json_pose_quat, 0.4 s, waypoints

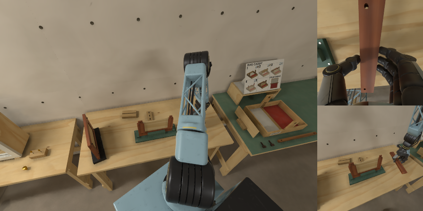R 441 -564 90, 6 -4 -100, -55 -84 0, 44, tips 0 -38 176, 30 30 178, 0 29 178, -30 29 178. Camera 4 157 1178, 54 -39 -74, -59 -81 0
{"arm": {"position": [0.441, -0.564, 0.090], "rotation": [0.012, 0.957, -0.287, 0.034], "gripper": 0.044, "thumb": [0.000, -0.038, 0.176], "index": [0.030, 0.030, 0.178], "middle": [0.000, 0.029, 0.178], "ring": [-0.030, 0.029, 0.178]}}

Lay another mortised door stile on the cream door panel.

{"arm": {"position": [0.440, -0.565, 0.116], "rotation": [0.037, 0.945, -0.310, 0.096], "gripper": 0.030, "thumb": [0.000, -0.017, 0.170], "index": [0.030, 0.018, 0.175], "middle": [0.000, 0.017, 0.175], "ring": [-0.030, 0.018, 0.175]}}
